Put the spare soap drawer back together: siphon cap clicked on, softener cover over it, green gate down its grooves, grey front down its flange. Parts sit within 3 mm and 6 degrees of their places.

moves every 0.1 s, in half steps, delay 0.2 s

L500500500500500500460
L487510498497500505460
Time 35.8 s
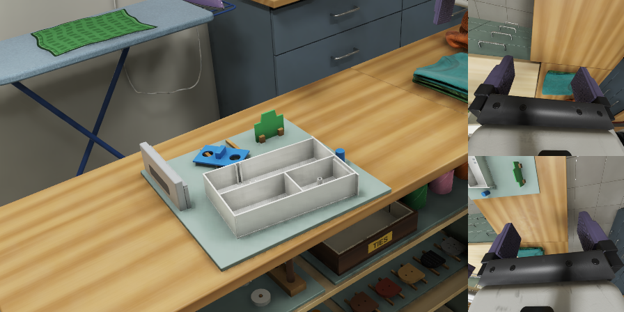C532 R500588553496599484446512583094e518550640 L594596493488599502446492584094e667582459

L467524494493502510460
L445542493487504516500
L427554490484504523500
L418562490481504529460
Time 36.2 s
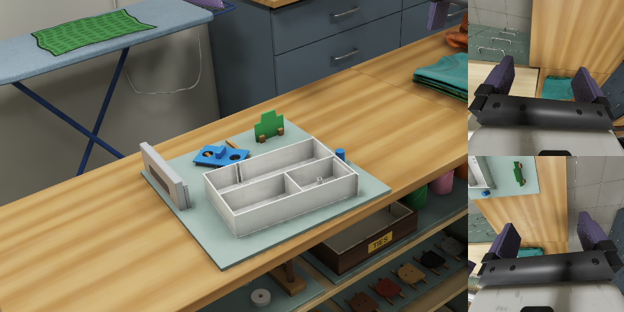C532 R500588553496599484446512583094e518550640 L588601492482598498447492585087e665585459

L416564489480504530464
L416562489481506529500
L416562489481506529500
L416562489480504530500
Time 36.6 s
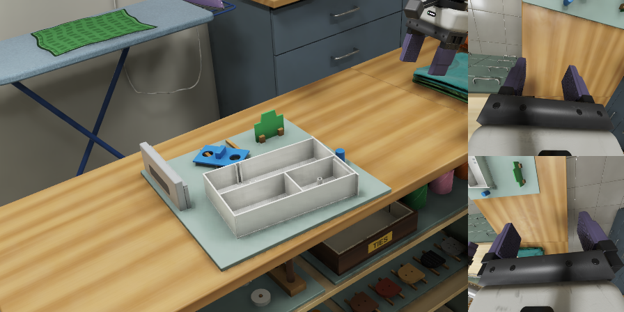C532 R500588553496599484446511583094e518550640 L571614490463592486451494587051e658593460

L416562489480504530500
L418560490481506529500
L418560490481506529500
L422556490484504528500
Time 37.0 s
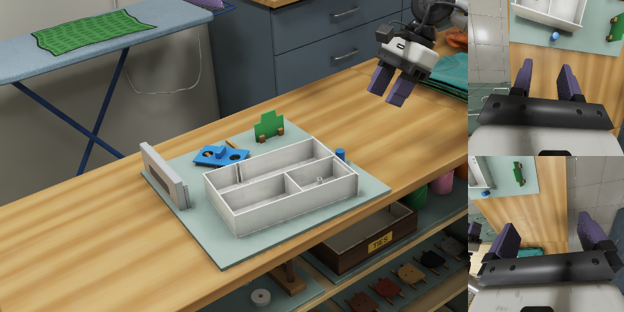C532 R500588553496599484446511583094e518550640 L553627488445580476456496590042e651602463

L430552492485504526500
L443542493486504522500
L455534495489502517500
L469524495492502512500
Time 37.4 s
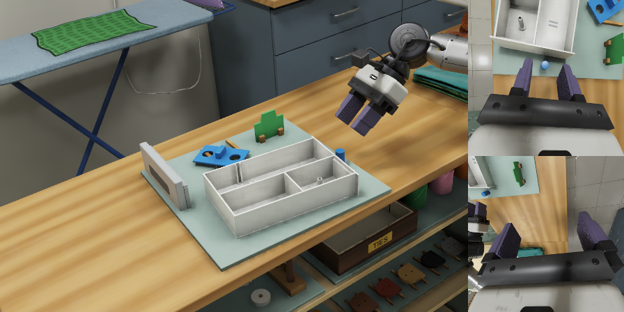C532 R500588553496599484446511583094e518550640 L539637486431566470459499591042e645611467

L479516496494502508500
L489506499
L496502500
hold
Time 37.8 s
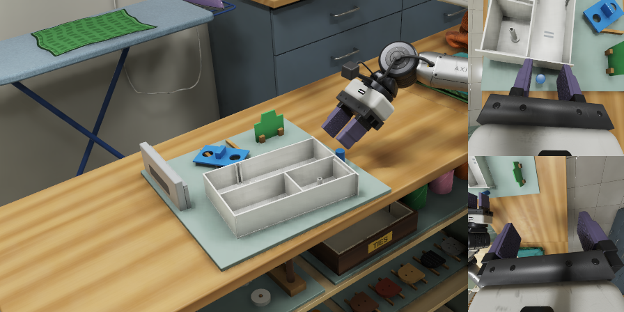C532 R500588553496599484446511583094e518550640 L534641485427560468460500592042e643614468

hold
L501502498
L501512494500498500500
L500522491
L501526494
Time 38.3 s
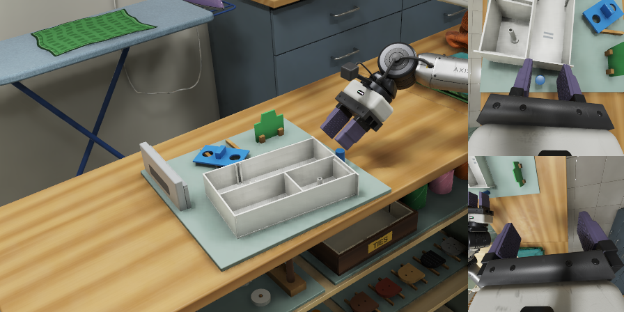C532 R500588553496599484446512583094e518550640 L534642485427560468460500592042e643615469

L502524496500500500486
L501520498
L500516500
hold
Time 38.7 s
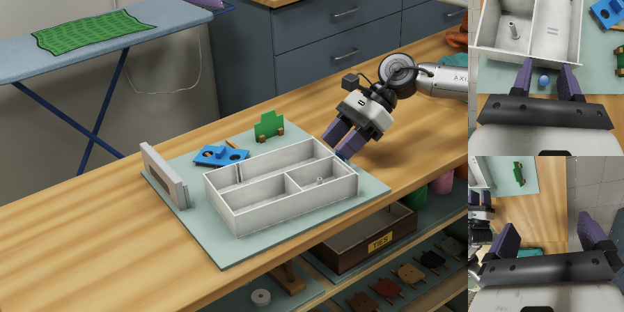C532 R500588553496599484446512583094e518550640 L534647484427560468459500591039e644617469

L500504500
hold
L500500500500500500472
hold
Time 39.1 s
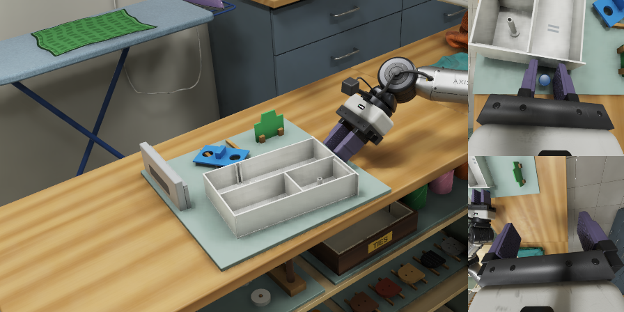C532 R500588553496599484446512583094e518550640 L534648484427560467459500591028e644617469

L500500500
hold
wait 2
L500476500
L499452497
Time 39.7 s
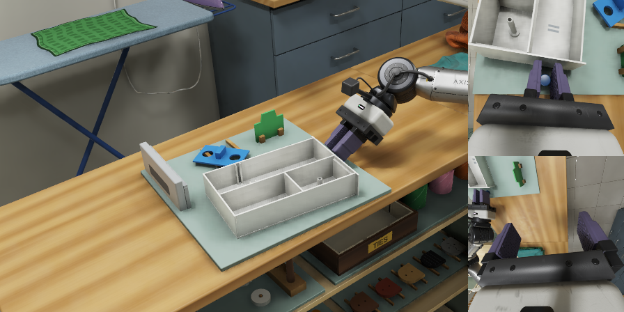C532 R500588553496599484446512583094e518550640 L534648484427560468459500591017e644617469

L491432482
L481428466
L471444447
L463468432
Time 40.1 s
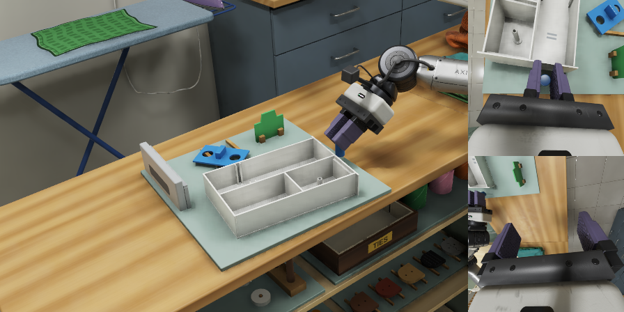C532 R500588553496599484446512583094e518550640 L533638482427560467459500591018e643611467

L461490431
L465498437
L473504448
L480506461
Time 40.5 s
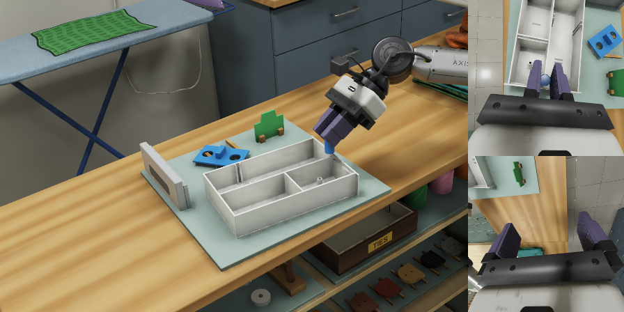C532 R500588553496599484446511583094e518550640 L525632468427561468459500591017e639607467

L488508476
L493508487
L498506495
hold
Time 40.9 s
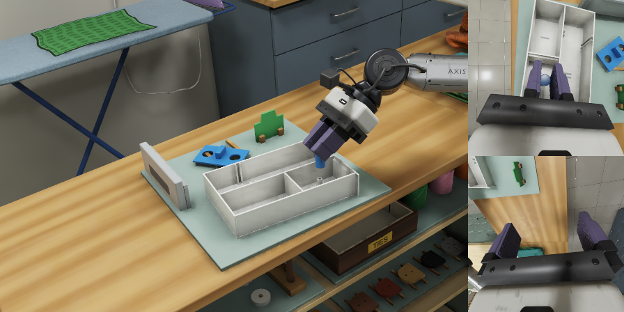C532 R500588553496599484446511583094e518550640 L521633461427560468459500591017e636606468

hold
hold
L500502500
L500506500
L500510500
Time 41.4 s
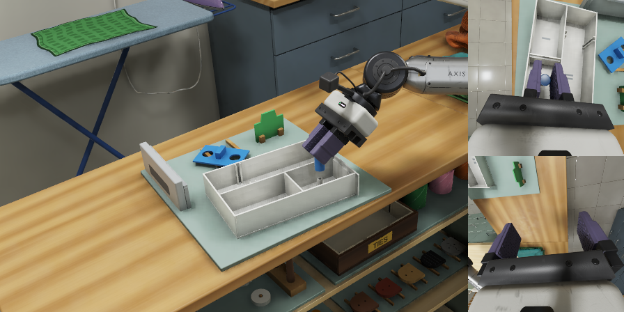C532 R500588553496599484446512583094e518550640 L521633460427560467459500591017e636607468

L499512502
L499512502
L500512500
L500510500
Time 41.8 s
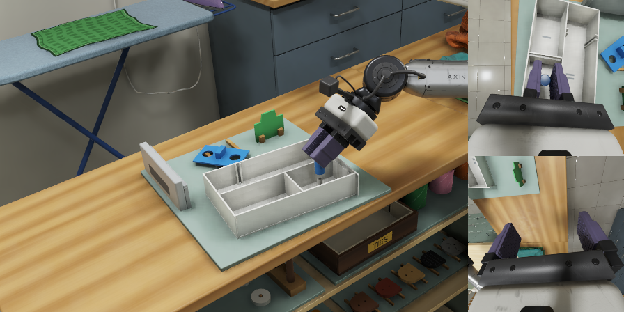C532 R500588553496599484446512583094e518550640 L521636461427560468459500591017e636608468

L500510500
L500512500
L500512500
L502512501
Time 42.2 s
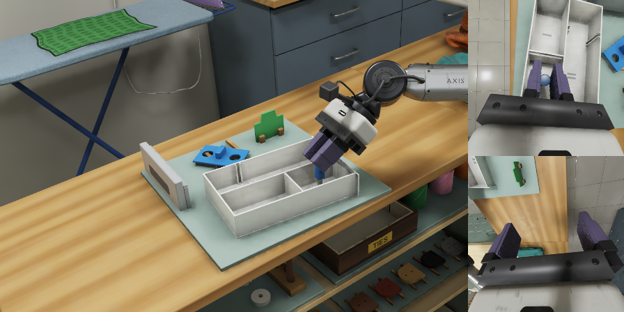C532 R500588553496599484446512583094e518550640 L521638460427560467459500591017e636609469

L500512500
L500512500
L500512500
L500512500
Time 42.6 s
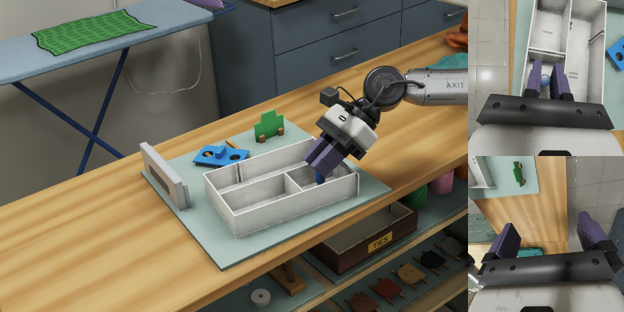C532 R500588553496599484446512583094e518550640 L521641461427560468459500591017e636610469

L500512500
L500512500
L500512500
L500512500
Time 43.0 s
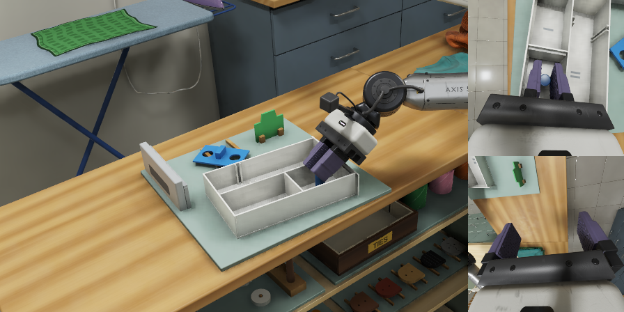C532 R500588553496599484446512583094e518550640 L521643461427560467459500591017e636611470

L500512500
L500512500
L500512500
L502512501
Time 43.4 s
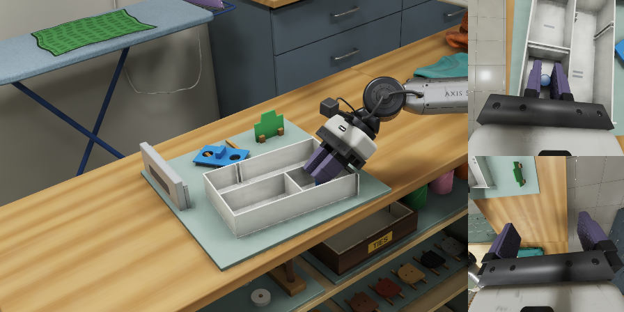C532 R500588553496599484446512583094e518550640 L521646461427560468459500591017e636612470

L502514501
L502512501
L502506501
L502502501
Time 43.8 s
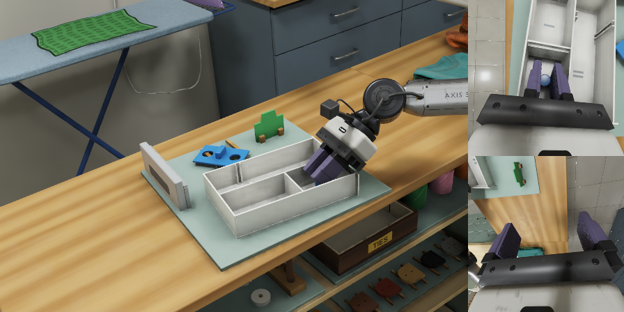C532 R500588553496599484446512583094e518550640 L521646461427560467459500591017e636612470

hold
hold
L500502500500500500514
L502502501500500500510
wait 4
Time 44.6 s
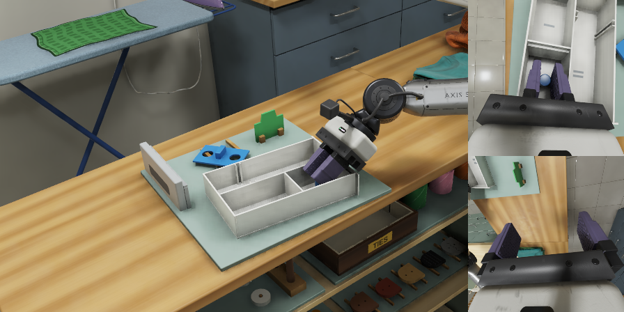C532 R500588553496599484446512583094e518550640 L521646461427560468459500591028e636613470

L499484497
L500460500
L507432504
L519414507
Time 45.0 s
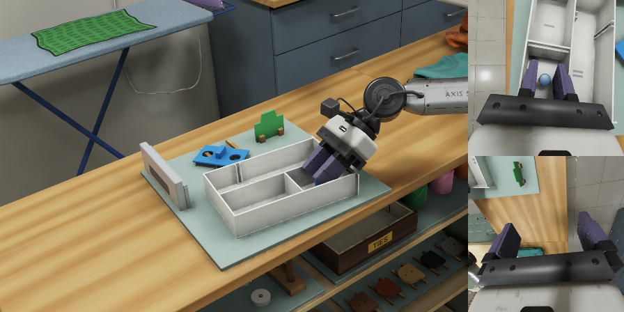C532 R500588553496599484446512583094e518550640 L521643461427560467459500591027e637611469

L529408513500500500533
L541420516
L542438519
L535456515
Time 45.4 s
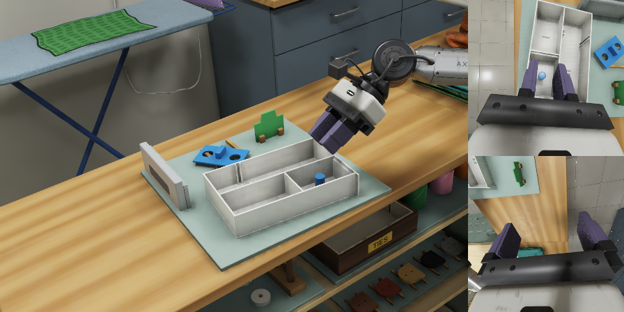C532 R500588553496599484446512583094e518550640 L527625463427560467459500591027e642603465

L521472511
hold
hold
hold
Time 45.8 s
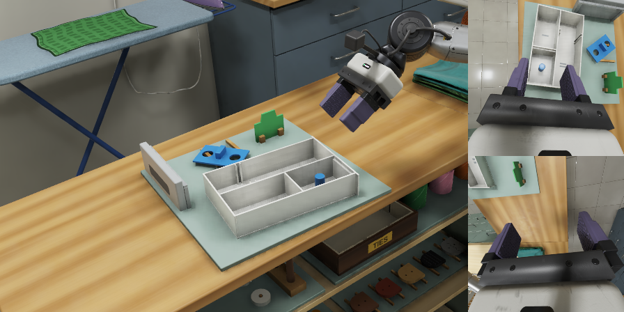C532 R500588553496599484446512583094e518550640 L532618465427560467459500591060e646600464

hold
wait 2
B503500500
B512500500
B526500500
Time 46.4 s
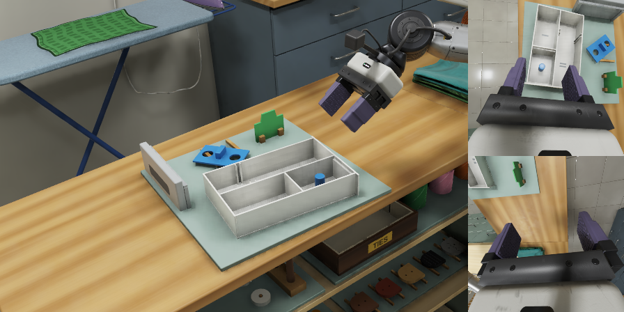C532 R500588553496599484446512583094e517550640 L532619465427560467459500591060e645600463

B539501500
B551501500
B559501500
B564501500
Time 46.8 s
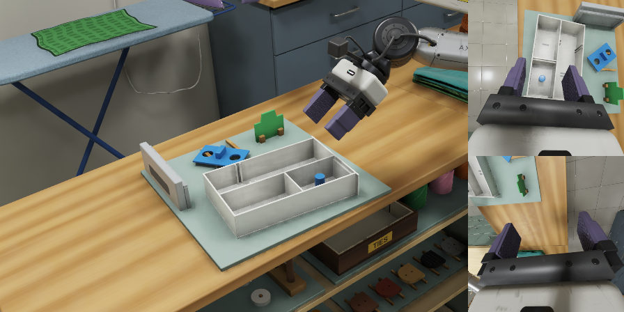C532 R488588545496599484446512583094e505550632 L520619457427560467459500591060e633600455

B565501500
B563501500
B559501500
B552500500
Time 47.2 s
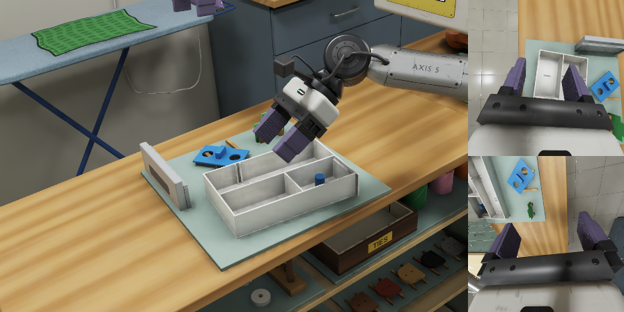C532 R465588530496599484446512583094e483550617 L497618442427560467459500591060e611600441

B541500500
B528501500
B515501500
hold
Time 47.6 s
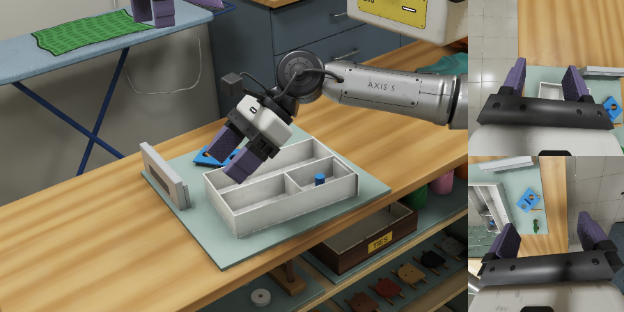C532 R449587520496599484446511583094e468550607 L481618432427560467459500591060e595600431

hold
hold
hold
hold
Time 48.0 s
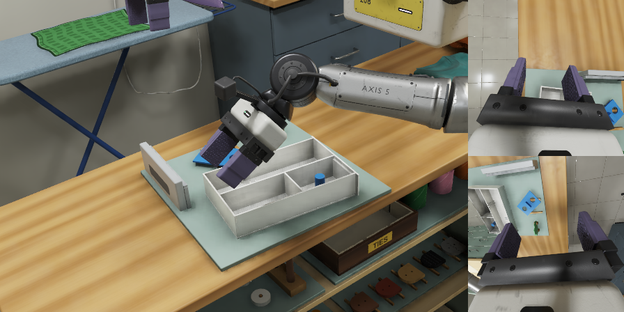C532 R449588520496599484446511583094e467550606 L481619432427560468459500591060e594600430

hold
hold
L499508524501492498478
L494518551501482498500
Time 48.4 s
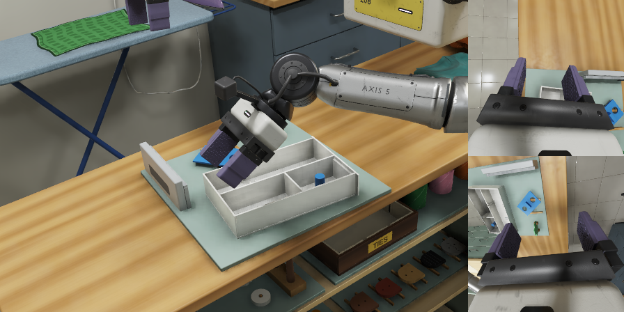C532 R449588519496599484446512583094e467550606 L481619432427560467459500591060e594600430

L491528580504474497500
L489532593504468497500
L490536600504464496500
L491536603504464496500
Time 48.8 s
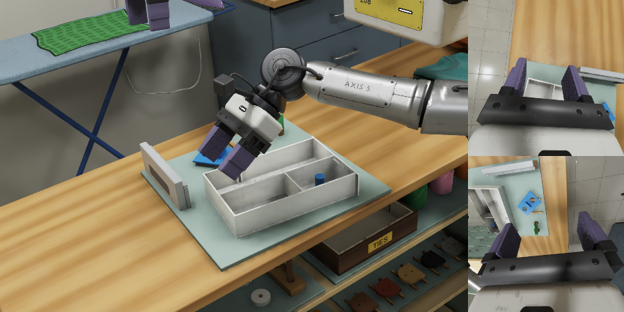C532 R449588519496599484446511583094e467550606 L480623446434562457445499583050e585605434

L491536603504464496500
L490536603504464496500
L490536603504464496500
L491534601504466496500
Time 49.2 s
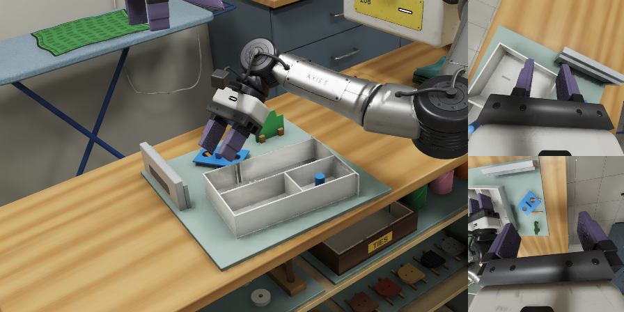C532 R449588519496599484446511583094e467550606 L478631467449566444425499566038e567612446

L491532592503468495500
L495528580503472495500
L496522565502478496500
L497518550503484499500
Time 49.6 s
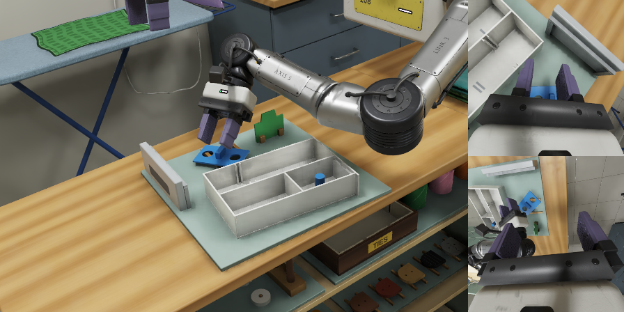C532 R449588519496599484446511583094e467550606 L476638487466568436412500547038e552618462

L496512534503488499500e476492526
L499506520501492498500e481478511
L498502508e490482502
L499502502
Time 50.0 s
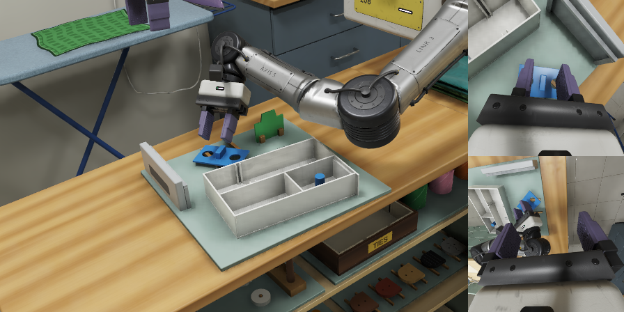C532 R449588519496599484446511583094e467550606 L476640495473569433408500538038e546617469

hold
hold
L502514501
L502530501
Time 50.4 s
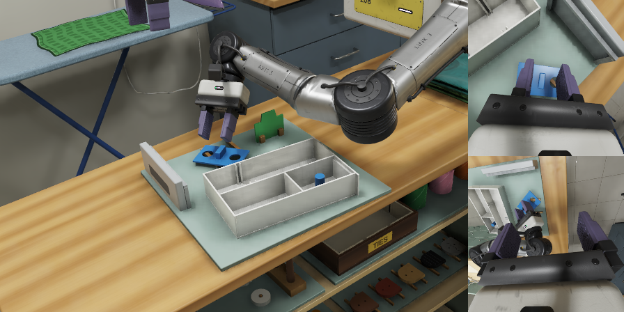C532 R449588519496599484446512583094e467550606 L476641495473570433407500538038e546616469

L504536502500502500500
L502530501500502500483
L500524500
L500520500
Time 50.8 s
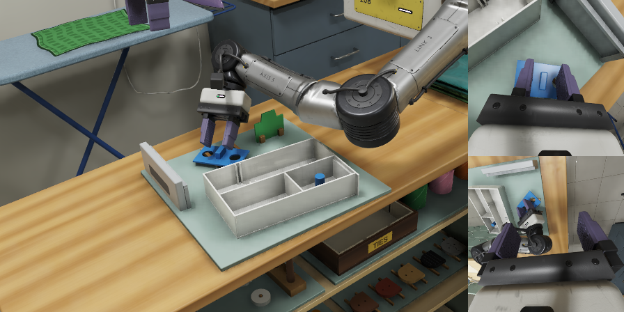C532 R449588519496599484446512583094e467550606 L476647496472570434408500539038e547619469

L500512500
L500504500
hold
L500498500499500502479
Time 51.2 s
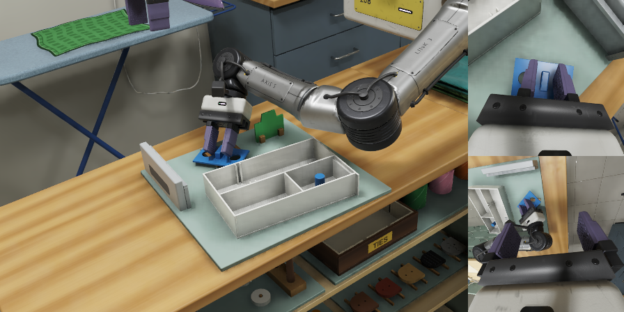C532 R449588519496599484446512583094e467550606 L476650496472570434408500539021e548621470

hold
L500500500
hold
hold
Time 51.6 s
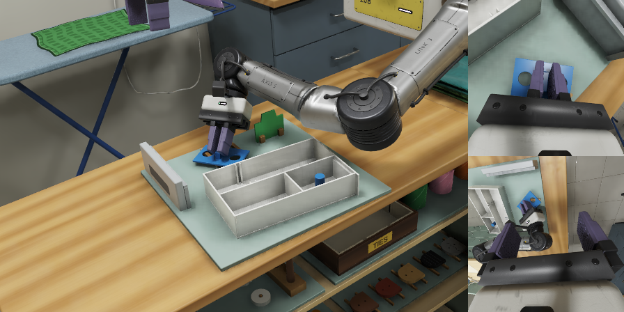C532 R449588519496599484446512583094e467550606 L476649496472569433408500539011e548621470

hold
L501474498
L504448496
L519430485502496501500e495438466
L534436472503492499500e498404447
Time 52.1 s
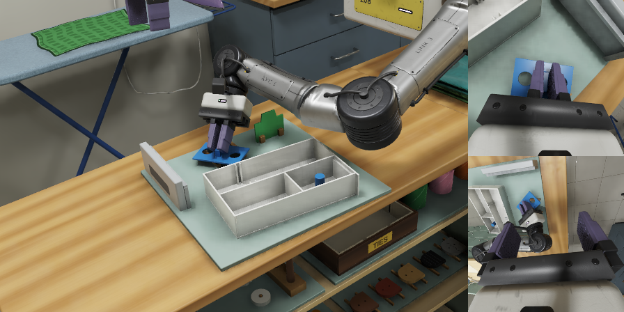C532 R449588519496599484446512583094e467550606 L476644495472569434408500539011e547618468

L546454463502480501500e499390448
L552478459504468502500e506404458
L565494452504462500500e519424458
L575500444504462500500e532438454
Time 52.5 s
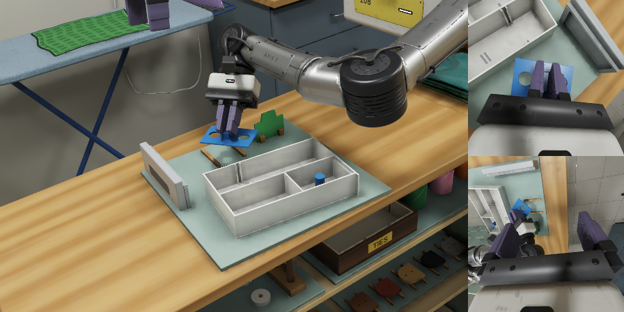C532 R449588519496599484446512583094e467550606 L485635489479570431404498527011e548599458

L581502438504462502500e543452450
L581502438505462503500e546458454
L580502440505462503500e549460456
L579500441504462502500e549448457
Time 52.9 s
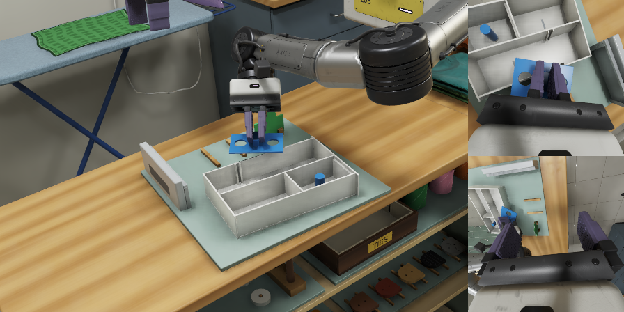C532 R449588519496599484446512583094e467550606 L501635476497572430400496500011e556588448

Re500502500 L575502444504460500500e547446465
L567502451504462500500e544452471
L552500464504464502500e532460480
L538502474504470502500e521464490
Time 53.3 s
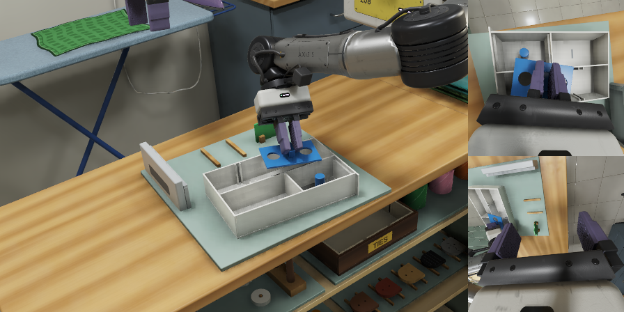C532 R449588519496599484446512583094e467550606 L516635465514574434404495474011e566578441

L532504476502482501500e521468490
L533506474e526470489
L526506480e520474492
L515508488e511482496
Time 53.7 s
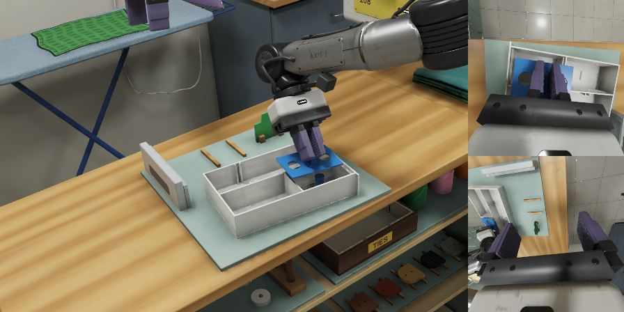C532 R449588519496599484446512583094e467550606 L524636460523575438408495460011e571571438

L506504496e502488501
Le500496500
hold
hold
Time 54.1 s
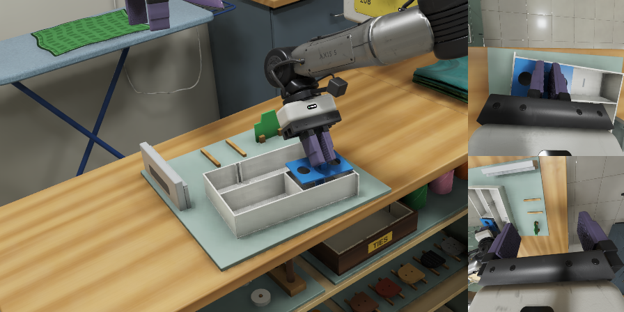C532 R449588519496599484446512583094e467550606 L526637458523575438408495460011e572568438

hold
L499504502500498500500
L499508502
L499510502
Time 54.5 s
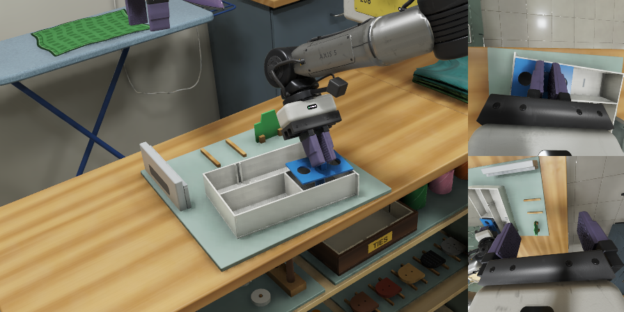C532 R449588519496599484446512583094e466550606 L526637458523575438409495460011e572568438

L500510500
L503506499
L504504497
L503504499497500496500
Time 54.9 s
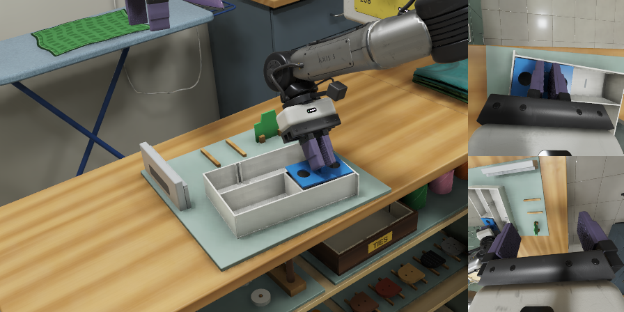C532 R449588519496599484446512583094e466550606 L526639458523575438409495459011e571570438

L500506500496500491500
L496508503492500489500
L496508503492500489500
L499504502495500493500
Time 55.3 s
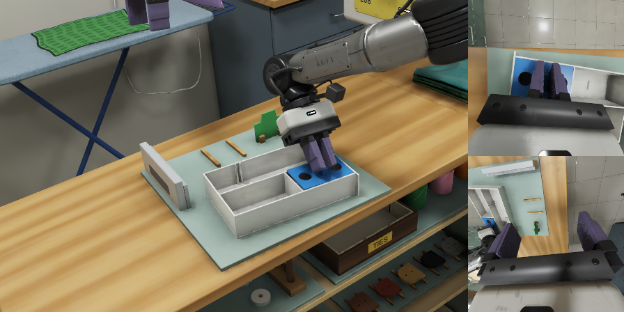C532 R449588519496599484446511583094e466550606 L526640458527572436409498460011e569571439

hold
hold
hold
L500502500
hold
hold
L500500500
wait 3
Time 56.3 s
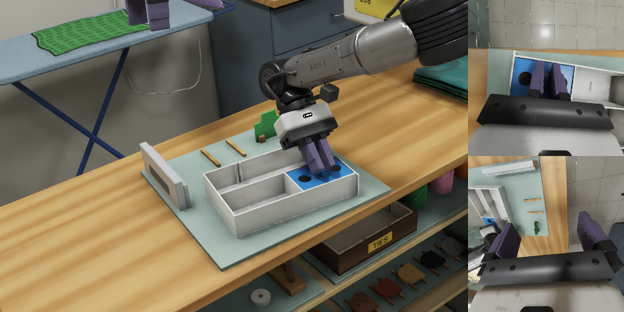C532 R449588519496599484446512583094e466550606 L526640458529569434409500460011e567571441

L500500500500500500516
hold
hold
hold
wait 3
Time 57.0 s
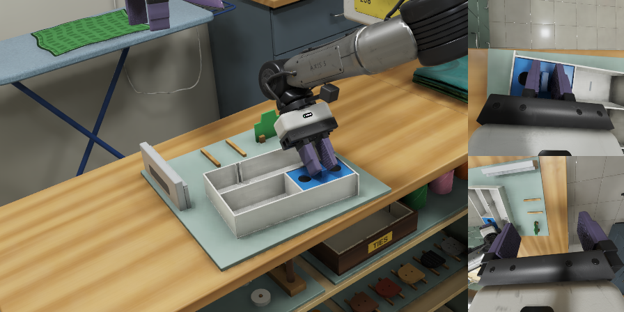C532 R449588519496599484446512583094e466550606 L526640458529569434409500460027e567571441

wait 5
L498474504e495464509
L497452510500502500500e496444512
L489456521499516502500e489454517
L486482533497528501509
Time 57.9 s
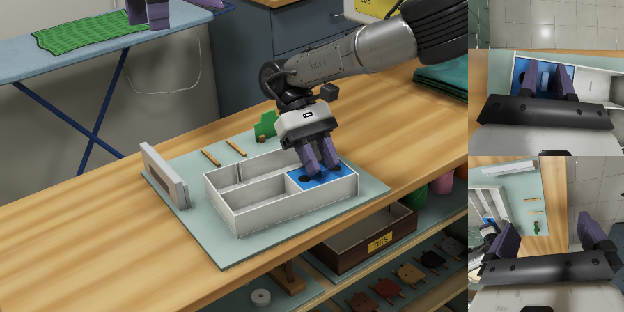C532 R449588519496599484446512583094e467550606 L526637459529569434408500460027e566565442

L482496545496536500500
L478498552496540500500
L476498551495540502500
L476498551496538503500
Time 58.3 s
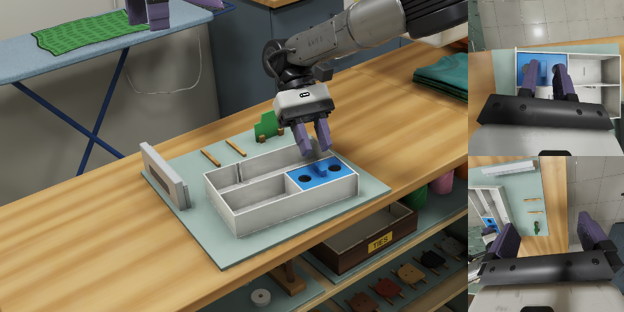C532 R449588519496599484446511583094e466550606 L523633466514568428402499479035e562562446

L477498554496538503500
L477498554496540503500
L476498553496540500500
L476498553496540500500
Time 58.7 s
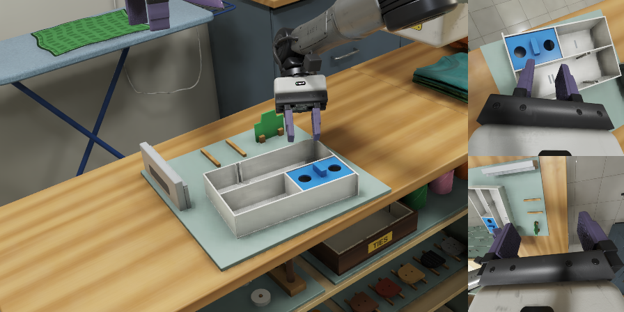C532 R449588519496599484446511583094e466550606 L518633477492566425400497508036e555560452

L476498555496540503500
L478500556496538503500e472488533
L478500556497538501500
L476498555496540500500
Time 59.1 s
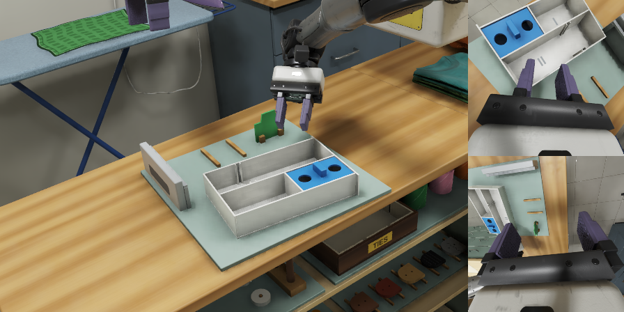C532 R449588519496599484446511583094e466550606 L513632489470563428407497536036e549558458

L476498555495540502500
L478498556496538503500
L478498556496538503500
L478498556496540503500
